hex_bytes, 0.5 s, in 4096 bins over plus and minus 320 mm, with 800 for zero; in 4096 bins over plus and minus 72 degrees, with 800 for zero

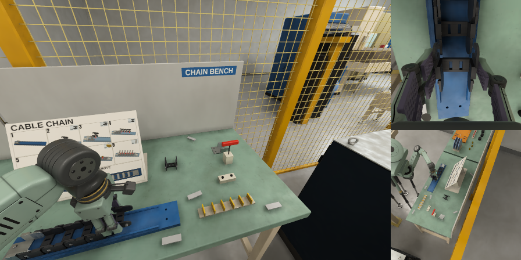R -234 427 221, -4 99 12, -25 -13 96, 55. Base. Head -20 31. Camera 502, 0 52 85, 100 0 0

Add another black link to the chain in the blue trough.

80080587788C8018009F2800800800800800
